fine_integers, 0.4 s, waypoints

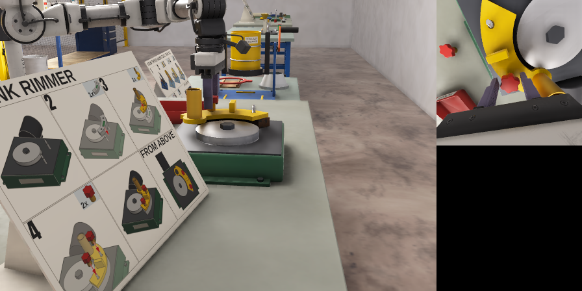R 767 -130 115, 1 0 -100, -9 -100 0, 46. Base. Camera 929 -1251 369, -12 94 -31, 99 13 -1
76737,-13018,11548,31364,-1469,96,4579,0,0,0

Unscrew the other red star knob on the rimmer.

76746,-13085,11580,30709,-6645,68,579,8,-2,2
